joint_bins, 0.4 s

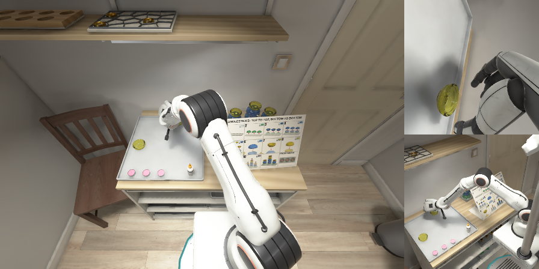R joints -31 50 88 -136 24 75, 794 328 78, 61 -41 -68, 55 83 0, 57, tips 21 12 177, 21 120 178, 9 62 105, -14 57 94, -30 56 85. Torso joints 586. Base. Head 0 50. Camera 19 158 828, 64 0 -77, 0 -100 0

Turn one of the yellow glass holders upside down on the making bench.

128 132 127 123 130 133 108 128 128 128 128 128 128 128 128 128 128 128 128 128 128 128 128 128 128 128 128 128
